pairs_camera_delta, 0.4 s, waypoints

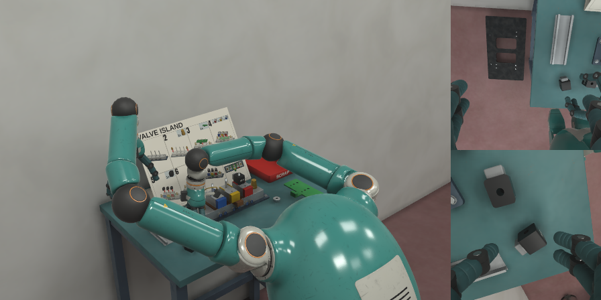R -101 248 1636, -6 93 35, 35 35 -87, 63, tips 0 -40 146, 12 39 146, -12 40 147. L -270 101 1514, 3 90 44, 79 -29 54, 126, tips 0 75 145, 12 -74 147, -12 -74 147. Base. Camera 1007, -3 -90 -44

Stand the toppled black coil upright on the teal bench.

R: position x=-12 y=+7 z=-9 rotation rx=+4.7 ry=-27.2 rz=-16.7 grip=+1 thumb thumb_x=+0 thumb_y=+0 thumb_z=+0 index index_x=+0 index_y=+0 index_z=+0 middle middle_x=+0 middle_y=+0 middle_z=+0 | L: position x=+0 y=+0 z=+0 | base forward=+0 left=+0 turn_left=+0.0
